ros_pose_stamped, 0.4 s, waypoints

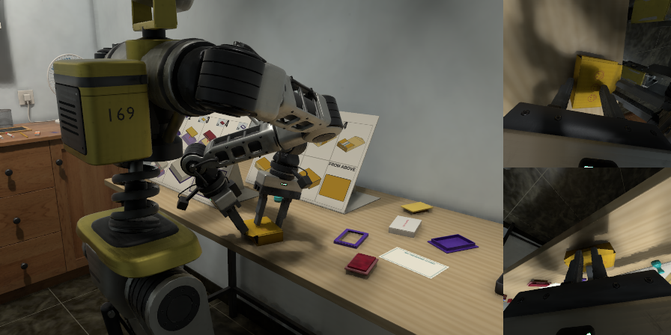R 254 31 37, 48 -15 -86, 29 96 0, 16. L 323 9 38, -27 9 -96, -92 28 29, 49. Base. Camera -330 -755 461, 60 76 -27, 78 -62 -1
right_pose: {position: {x: 0.2539, y: 0.0312, z: 0.0371}, orientation: {x: 0.142, y: 0.955, z: -0.038, w: 0.259}}
right_gripper: {position: 0.0160}
left_pose: {position: {x: 0.3234, y: 0.0092, z: 0.0382}, orientation: {x: 0.587, y: -0.797, z: -0.118, w: 0.083}}
left_gripper: {position: 0.0486}
base: {forward: 0.0000, left: 0.0000, turn_left: 0.000}

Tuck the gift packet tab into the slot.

right_pose: {position: {x: 0.2539, y: 0.0314, z: 0.0333}, orientation: {x: 0.146, y: 0.955, z: -0.040, w: 0.253}}
left_pose: {position: {x: 0.3234, y: 0.0092, z: 0.0381}, orientation: {x: 0.587, y: -0.797, z: -0.118, w: 0.084}}
base: {forward: -0.0001, left: 0.0000, turn_left: 0.000}
